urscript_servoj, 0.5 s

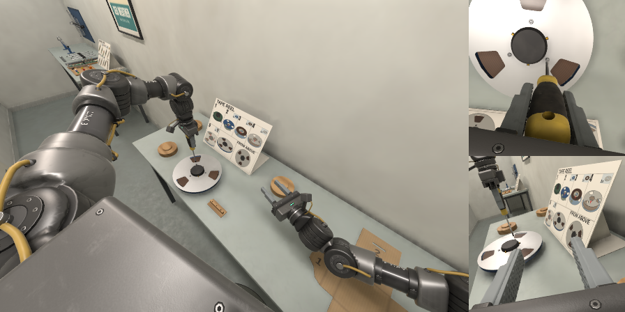R joints 55 21 -109 101 33 -16 -129, 499 97 213, 50 86 -9, 86 -50 0, 55. L joints 94 53 -113 68 -73 10 85, 552 535 203, 0 0 -100, 36 93 0, 33. Torso joints 877. Base. Head 30 46. Camera 121 40 753, 60 35 -72, 50 -87 0
servoj([0.9538, 0.3662, -1.8984, 1.7681, 0.5719, -0.2867, -2.2431]) # right
rq_move(128) # right
servoj([1.6490, 0.9224, -1.9663, 1.1883, -1.2743, 0.1688, 1.4844]) # left
rq_move(179) # left
set_torso([0.877])
set_base([0.000, 0.000, 0.0000])
set_head([0.5216, 0.8042])

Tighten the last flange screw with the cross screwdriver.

servoj([0.9511, 0.3654, -1.8998, 1.7657, 0.5736, -0.2847, -2.2449]) # right
servoj([1.6365, 0.9193, -1.9674, 1.1809, -1.2634, 0.1643, 1.9808]) # left
rq_move(254) # left
set_base([0.000, 0.000, 0.0001])
